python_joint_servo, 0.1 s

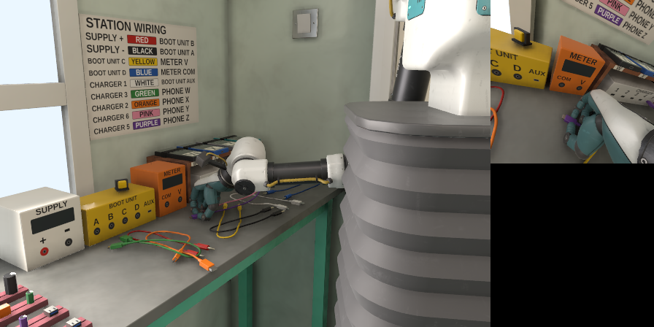R joints -1 6 86 -23 -47 66, 467 -325 -4, 28 11 -95, 66 -74 10, 2, tips 18 34 105, 18 58 107, 7 44 70, -10 40 63, -21 39 56. Torso joints 434. Base. Camera 214 604 361, 14 -96 -23, -99 -14 0
arm.servo_j([-0.020, 0.110, 1.497, -0.400, -0.818, 1.146])
arm.gripper.move(0.002)
arm.move_thumb(0.018, 0.034, 0.105)
arm.move_index(0.018, 0.058, 0.107)
arm.move_middle(0.007, 0.044, 0.070)
arm.move_ring(-0.010, 0.040, 0.063)
arm.move_little(-0.021, 0.039, 0.056)
torso.move(0.434)
base.move(0.000, 0.000, 0.000)

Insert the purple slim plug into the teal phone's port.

arm.servo_j([-0.023, 0.112, 1.522, -0.390, -0.839, 1.134])
arm.gripper.move(0.000)
arm.move_thumb(0.019, 0.040, 0.103)
arm.move_index(0.020, 0.050, 0.104)
arm.move_middle(0.007, 0.044, 0.067)
arm.move_ring(-0.010, 0.040, 0.060)
arm.move_little(-0.020, 0.040, 0.054)
